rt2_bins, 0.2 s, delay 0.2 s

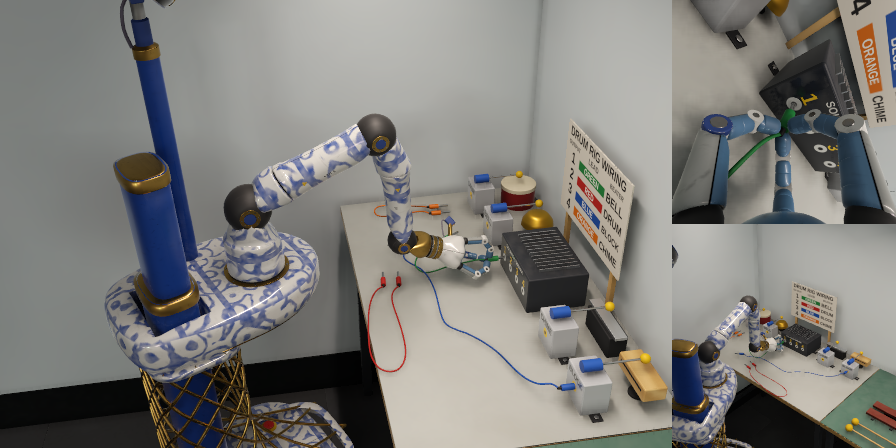R 635 -192 43, 84 -38 -38, -19 -87 46, 9, tips 0 -13 132, 12 7 133, -11 5 132. Base. Camera -485 -1413 1188, 41 75 -53, 86 -51 -6

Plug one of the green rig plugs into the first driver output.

0 127 128 128 128 128 128 255 128 128 128 127 127 128 129 127 127 128 128 128
